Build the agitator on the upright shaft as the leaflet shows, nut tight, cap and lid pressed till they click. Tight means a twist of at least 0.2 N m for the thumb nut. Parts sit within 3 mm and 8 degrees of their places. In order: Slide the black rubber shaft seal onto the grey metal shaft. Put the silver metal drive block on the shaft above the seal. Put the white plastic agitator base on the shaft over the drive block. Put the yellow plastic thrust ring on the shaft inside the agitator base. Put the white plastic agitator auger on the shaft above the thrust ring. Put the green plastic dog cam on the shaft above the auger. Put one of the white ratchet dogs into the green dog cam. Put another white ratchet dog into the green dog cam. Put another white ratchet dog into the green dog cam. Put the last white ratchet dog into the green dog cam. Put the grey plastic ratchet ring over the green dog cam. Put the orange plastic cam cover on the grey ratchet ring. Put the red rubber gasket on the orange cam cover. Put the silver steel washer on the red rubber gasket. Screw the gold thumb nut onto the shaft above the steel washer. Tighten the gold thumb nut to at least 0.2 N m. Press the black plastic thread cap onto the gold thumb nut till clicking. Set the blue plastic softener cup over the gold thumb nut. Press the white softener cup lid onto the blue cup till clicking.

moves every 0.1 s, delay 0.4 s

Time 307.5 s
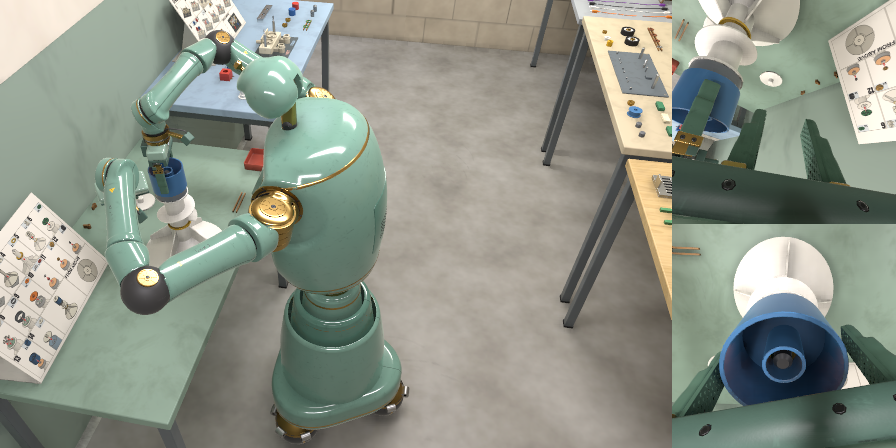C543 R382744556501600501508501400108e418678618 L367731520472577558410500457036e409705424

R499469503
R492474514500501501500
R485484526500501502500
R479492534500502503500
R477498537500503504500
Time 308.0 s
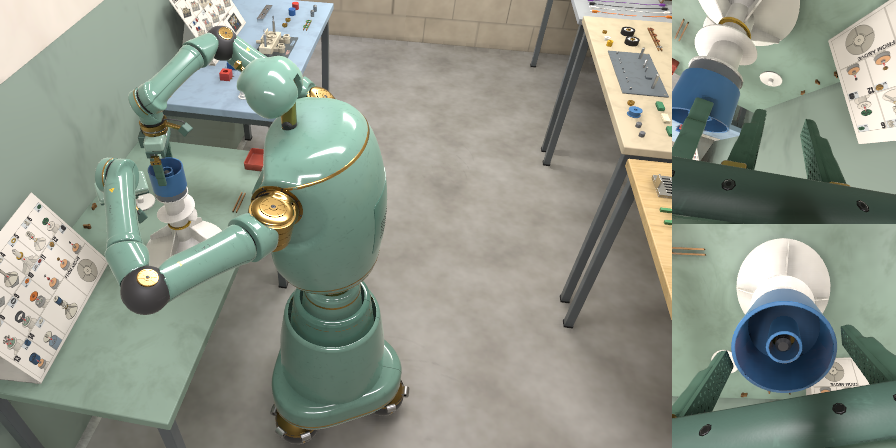C543 R381734557501600501508501400108e421673618 L367731520472577558410500457036e409705424

R475502536500503504500
R475505535500502503500
R476515531500502503500
R478526527501502504500
R479531524501501504500
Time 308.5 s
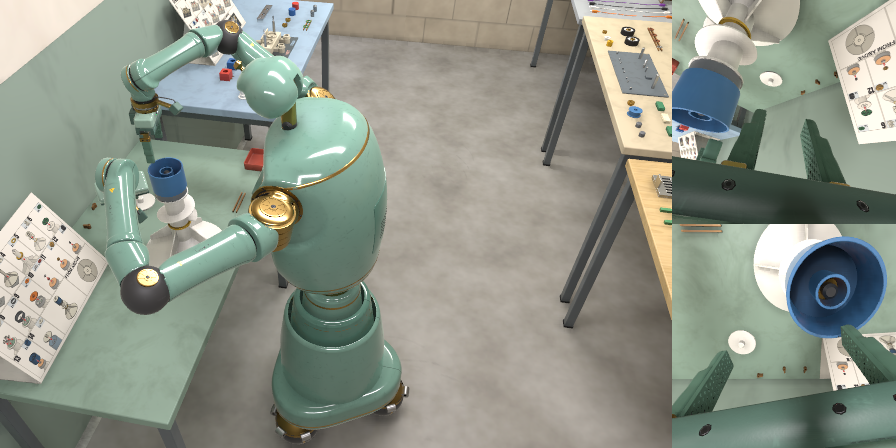C543 R370730574495600500504500400108e423675628 L367731520472577558410500457036e409705424

R480531523500501503500
R479532523500502503500
R479533522500502504500
R480532522500502504500
R480531522500501504500
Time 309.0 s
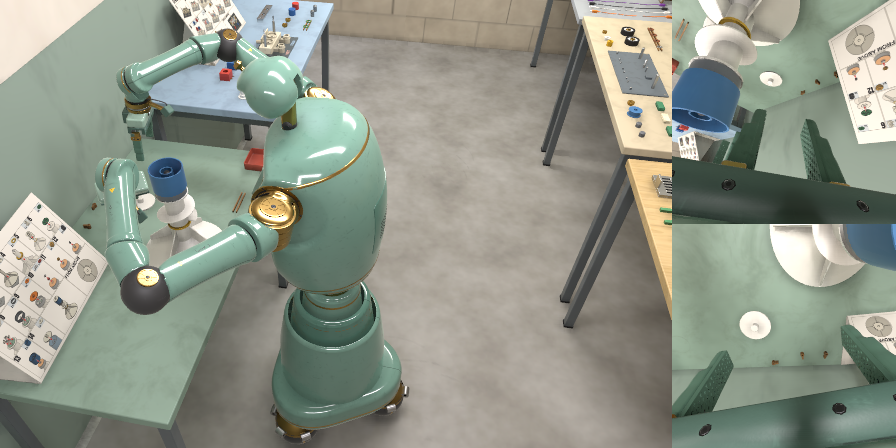C543 R358741588490600501501501400108e421684634 L367731520472577558410500457036e409705424

R480532521500501504500e495520502
R479533521500502504500
R479533521500502504500
R480534519500501503500
R484537514
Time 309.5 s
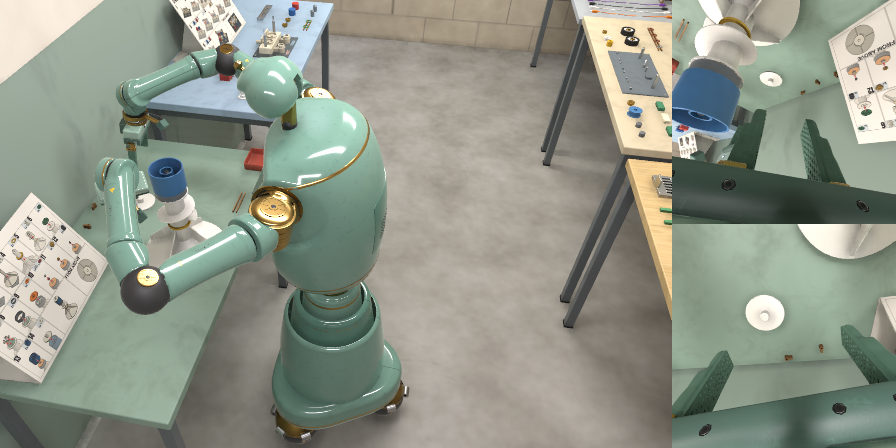C543 R346761602484599501498501400108e418699638 L367731520472577558410500457036e409705424

R489540510500500502500
R491540507
R491538505
R493533503
R496527502
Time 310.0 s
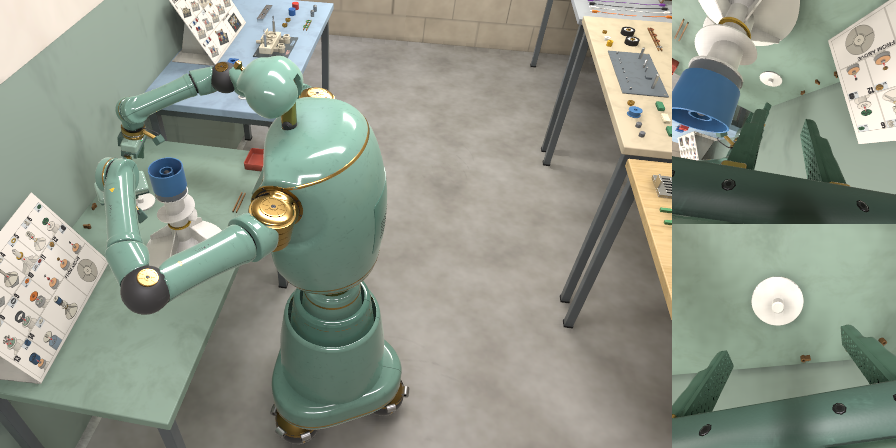C543 R336779611481598501496500400108e415710636 L367731520472577558410500457036e409705424

R499521501
R500517499
R500513499
R500511499e498503494
R500508499e498502495
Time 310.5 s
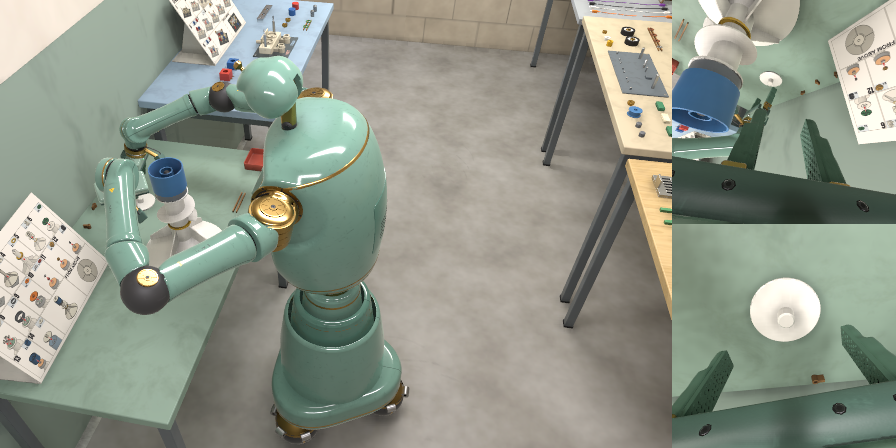C543 R333799614480598501496500400108e412725630 L367731520472577558410500457036e409705424

R500505499
hold
hold
hold
R500501500501500500460
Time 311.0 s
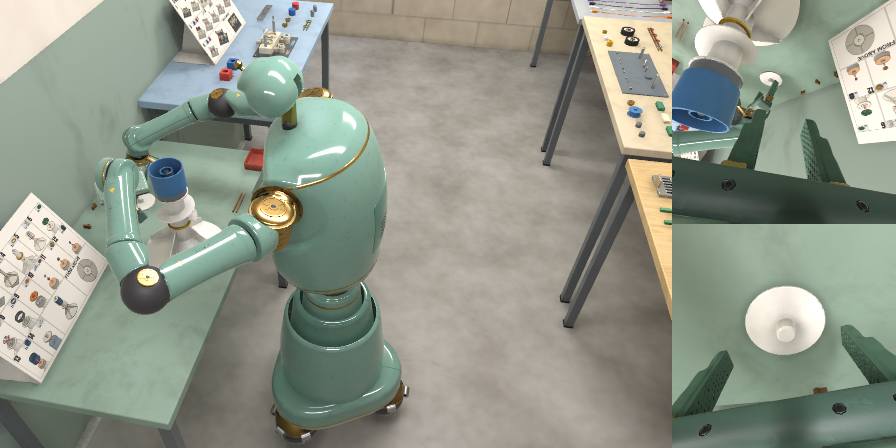C543 R333804614480598501496500400108e412727627 L367731520472577558410500457036e409705424

R500503500500500500460
R500504499500500500460
R500504499500500500460
R500505499500500500466
R500506499
R500507499
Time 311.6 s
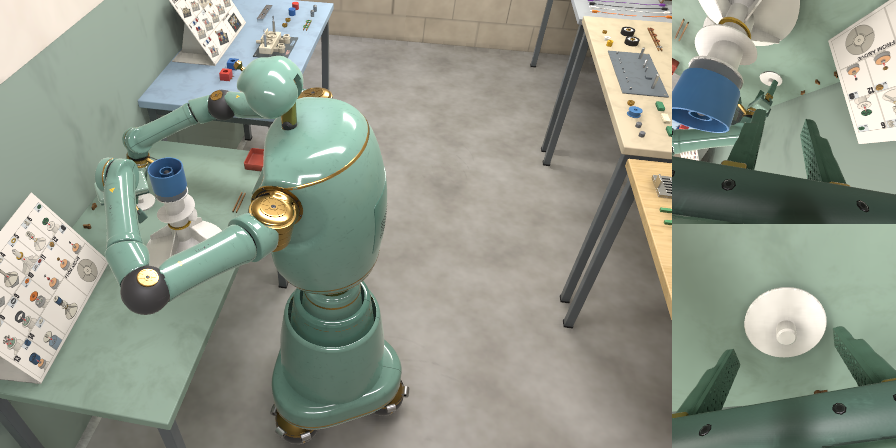C543 R333806614480598501496500400068e412729626 L367731520472577558410500457036e409705424

R500507500
R500506500
R500505500
R500504499
R501503499
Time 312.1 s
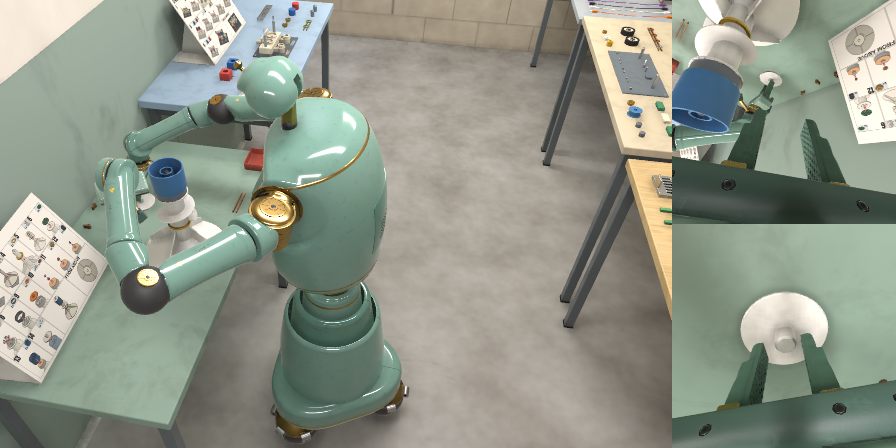C543 R332809613480598501496500400034e411731624 L367731520472577558410500457036e409705424

R501503500
hold
R500500500
hold
hold
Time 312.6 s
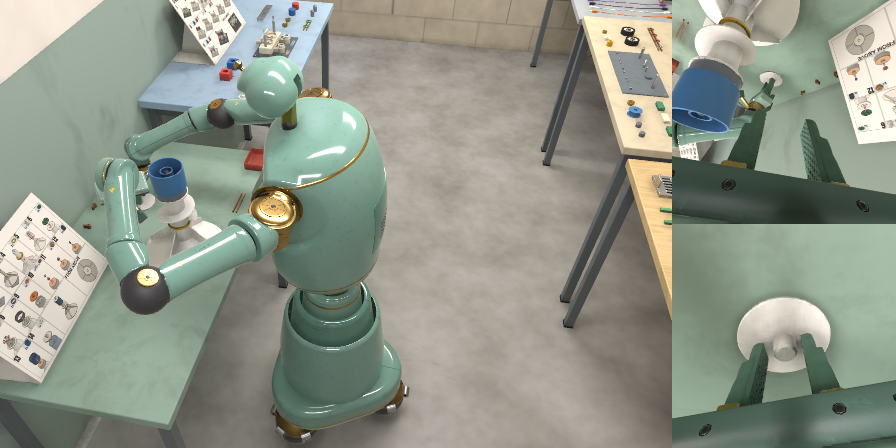C543 R332812613480598501496500400034e411734622 L367731520472577558410500457036e409705424

R500499500500500500466
hold
hold
hold
hold
hold
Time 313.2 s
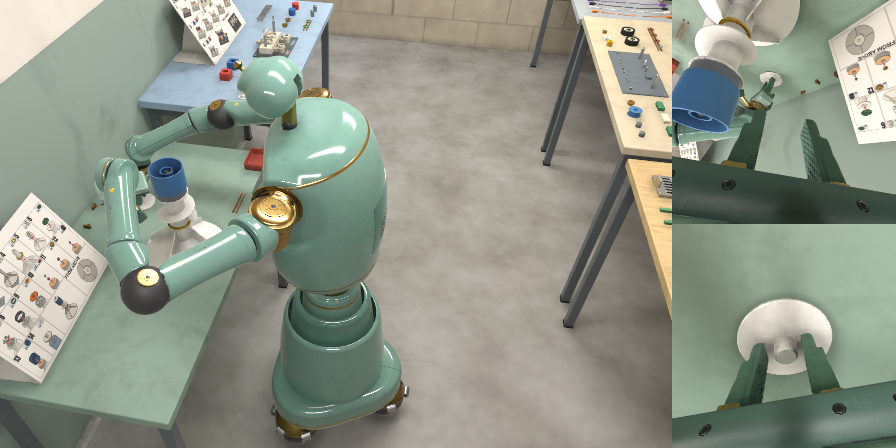C543 R332813613480598501496500400021e411734622 L367731520472577558410500457036e409705424

R501492500
R501483499
R501474499
R502467498500500500500
R506461496
R510458493e504468518
R511458490e505468515
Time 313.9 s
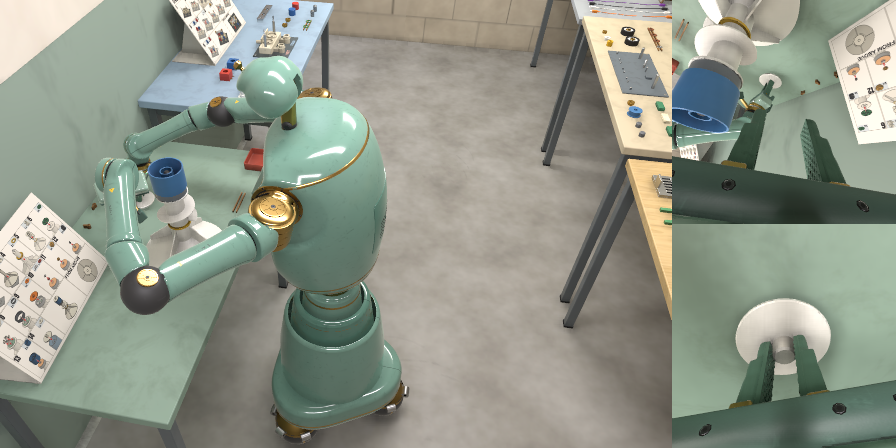C543 R332808613480598501496501400021e412730626 L367731520472577558410500457036e409705424

R512459489e505471512
R512459489e506473509
R511457491e506473507
R511456491e506474505
R510457491e506475503
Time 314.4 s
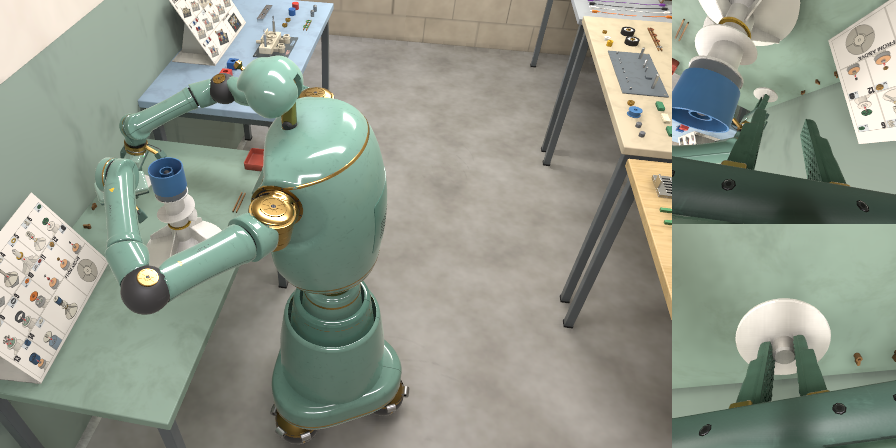C543 R336788610479598502496501400021e414717634 L367731520472577558410500457036e409705424

R510457491e506474501
R512459490
R514461487
R516464484
R520467479
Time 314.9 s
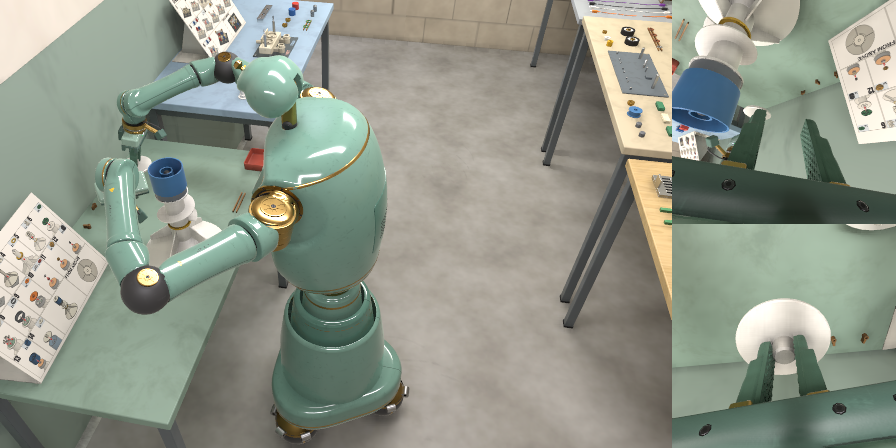C543 R341765605479598502496501400021e417702638 L367731520472577558410500457036e409705424

R523470476
R524471474
R524472474
R524472474
R523472473
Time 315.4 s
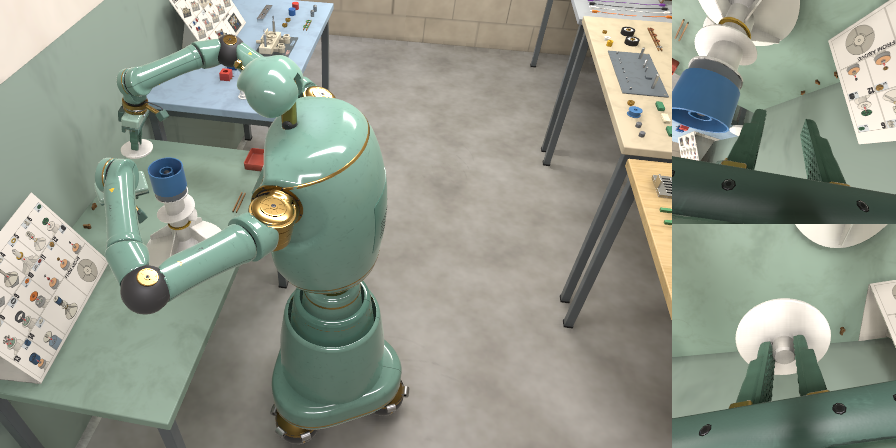C543 R350745597479598502496501400021e421689638 L367731520472577558410500457036e409705424

R524479470
R526488467
R526495466
R526498466
R523499470
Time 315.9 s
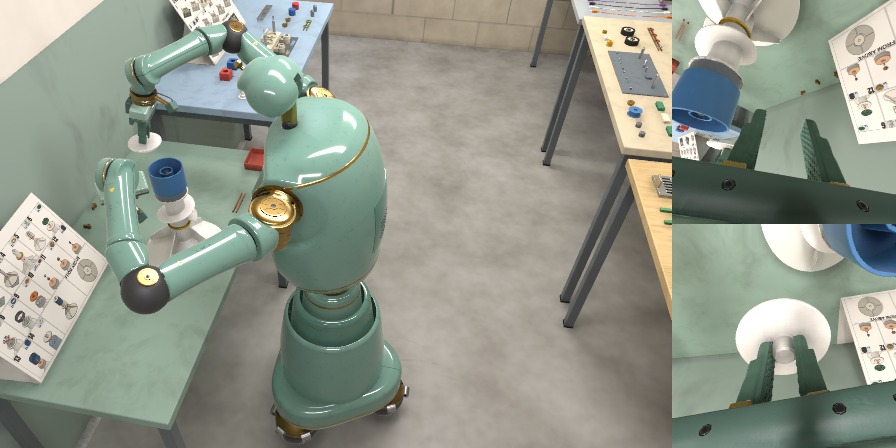C543 R364728581479598502496501400021e426674633 L367731520472577558410500457036e409705424

R518499475
R514498481e503491487
R511499485
R509500489
R507502492
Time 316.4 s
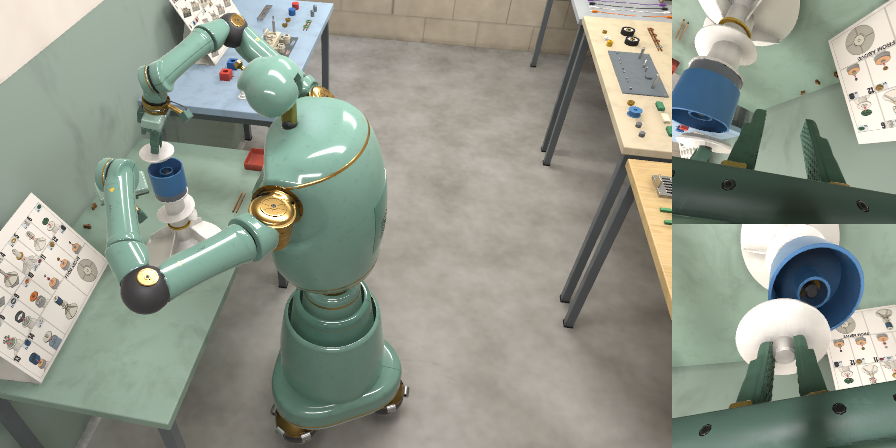C543 R377726564480598502496501400021e426668624 L367731520472577558410500457036e409705424

R504504495
R502505497
R501505499
R501504500
hold
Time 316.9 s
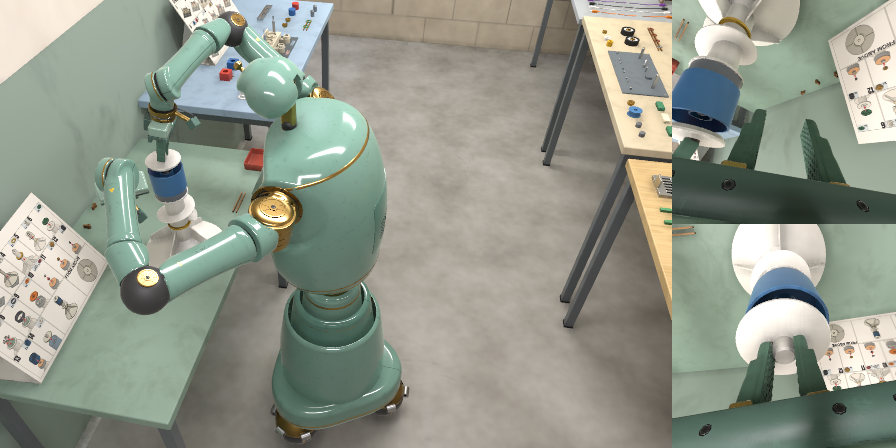C543 R382727557480598502496501400021e427666621 L367731520472577558410500457036e409705424

R500500500
hold
hold
R500500500
hold
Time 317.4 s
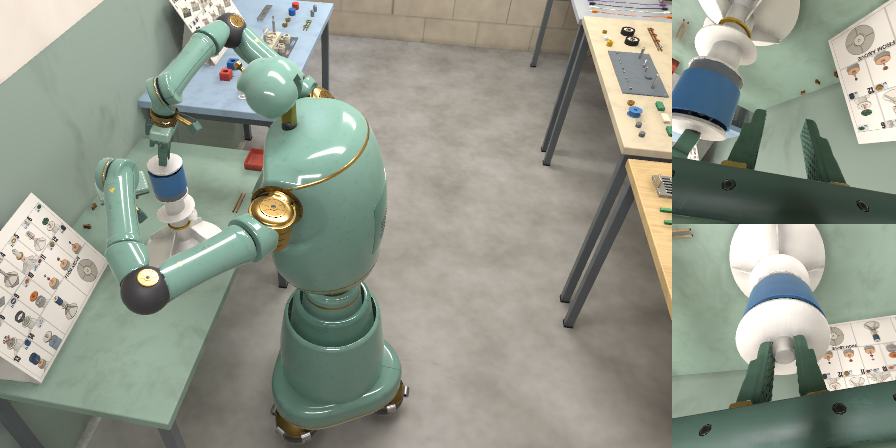C543 R382729556480598501496501400021e426666620 L367731520472577558410500457036e409705424

R500501500
hold
R500501500
hold
R501500500
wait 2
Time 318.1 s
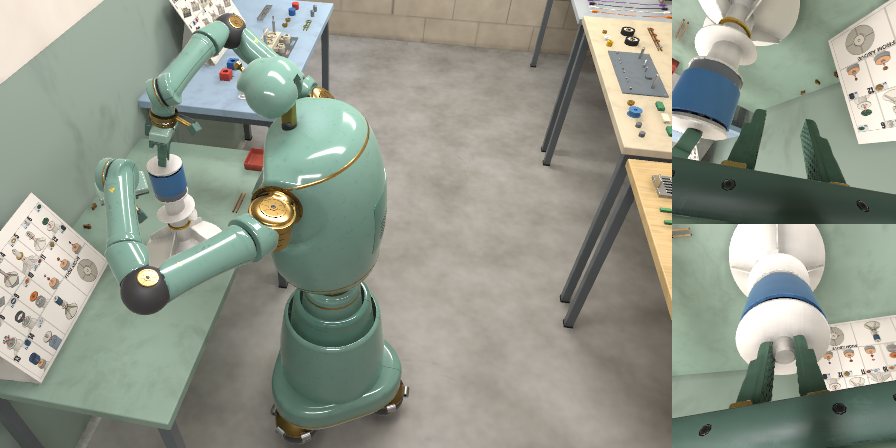C543 R382730556480598501496501400021e426667620 L367731520472577558410500457036e409705424

hold
R501500500
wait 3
R501500499
R502501499
hold
R501500500
R501501500
hold
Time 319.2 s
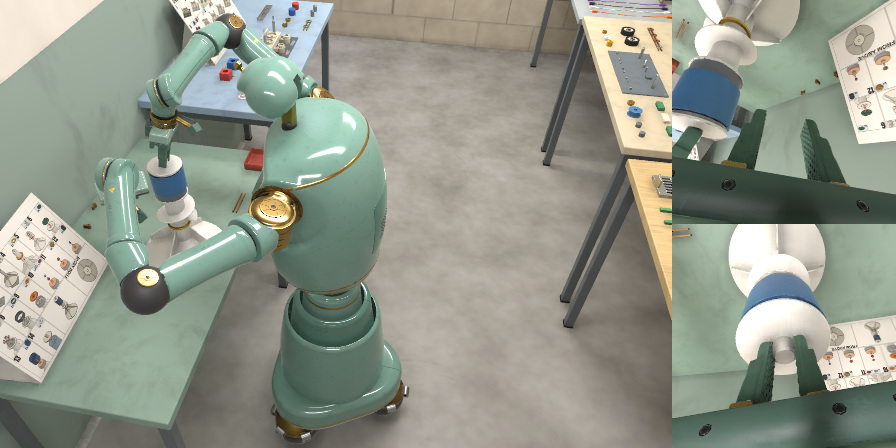C543 R382730556480598501496501400021e426667620 L367731520472577558410500457036e409705424

R501501500
R501502500
R500502500
R500502500
R500503500
